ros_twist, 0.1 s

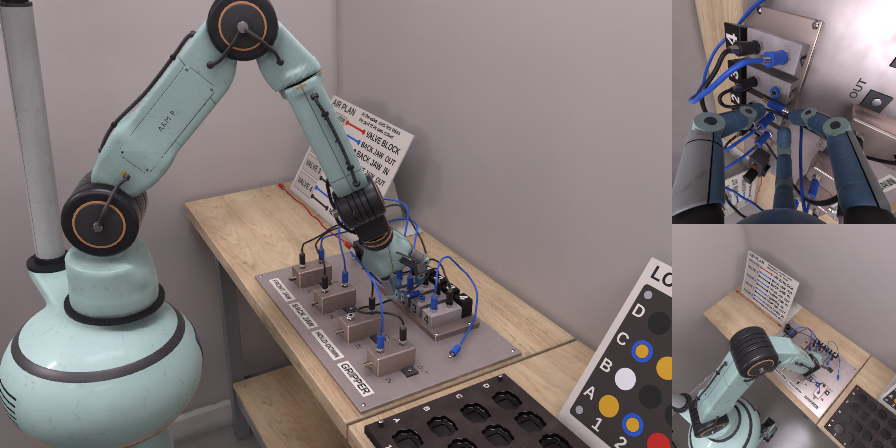R 476 -188 74, 48 6 -88, -80 44 -41, 26, tips 0 -32 146, 13 7 146, -13 8 147. Camera -279 -1015 755, 53 73 -44, 81 -59 -2

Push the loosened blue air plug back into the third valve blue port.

twist: {linear: {x: -0.003, y: -0.003, z: -0.004}, angular: {x: 0.00, y: 0.00, z: 0.00}}
gripper: {position: 0.026}
thumb: {thumb_x: 0.000, thumb_y: 0.000, thumb_z: 0.000}
index: {index_x: 0.000, index_y: 0.000, index_z: 0.000}
middle: {middle_x: 0.000, middle_y: 0.000, middle_z: 0.000}
